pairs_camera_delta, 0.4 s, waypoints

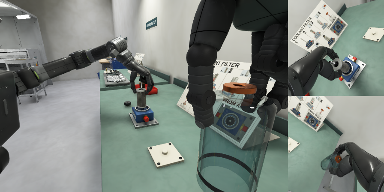R 89 11 139, 3 95 31, 96 -12 27, 50, tips 15 13 124, 24 78 126, 7 78 125, -10 43 56, -22 42 51. L -11 -24 655, 3 95 32, -99 -2 14, 41, tips 14 -16 124, 24 -72 126, 7 -72 125, -10 -43 56, -22 -42 51. Camera 1183, -3 -95 -32

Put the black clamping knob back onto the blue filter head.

R: position x=+0 y=+0 z=+0 grip=-15 thumb thumb_x=+4 thumb_y=+31 thumb_z=-7 index index_x=-2 index_y=-15 index_z=-3 middle middle_x=-1 middle_y=-15 middle_z=-4 ring ring_x=+0 ring_y=+0 ring_z=+0 little little_x=+1 little_y=-1 little_z=+0 | L: position x=-1 y=-43 z=-13 rotation rx=+0.1 ry=+0.0 rz=+0.0 grip=+30 thumb thumb_x=+1 thumb_y=+12 thumb_z=+0 index index_x=-1 index_y=-17 index_z=+0 middle middle_x=+0 middle_y=-17 middle_z=+0 ring ring_x=+0 ring_y=+2 ring_z=+8 little little_x=+1 little_y=+2 little_z=+6
